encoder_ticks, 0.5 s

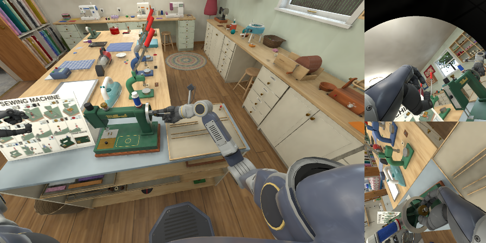R joints 24 33 -41 94 58 -67 104, 544 29 194, 10 99 0, 56 -6 -82, 23, tips 14 27 124, 24 65 125, 6 64 125, -10 43 55, -22 41 50. L joints 58 74 -27 7 126 -115 -94, 516 485 272, 46 -79 -41, -23 34 -91, 12, tips 17 -28 106, 17 -66 108, 6 -43 74, -10 -40 66, -21 -39 59. Torso joints 646. Base. Head -11 50. Camera 110 -13 624, 63 -13 -77, -20 -98 0
2319,2419,1579,3115,2712,1284,3226,23,14,27,124,24,65,125,6,64,125,-10,43,55,-22,41,50,2705,2891,1739,2129,3486,743,983,12,17,-28,106,17,-66,108,6,-43,74,-10,-40,66,-21,-39,59,646,0,0,2048,1918,2614

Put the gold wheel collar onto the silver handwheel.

2310,2422,1578,3115,2704,1290,3236,8,15,30,124,24,62,125,6,63,124,-10,43,55,-22,41,50,2705,2892,1738,2125,3486,741,981,12,17,-28,106,17,-66,108,6,-44,73,-10,-40,66,-21,-39,59,647,0,0,2048,1918,2614
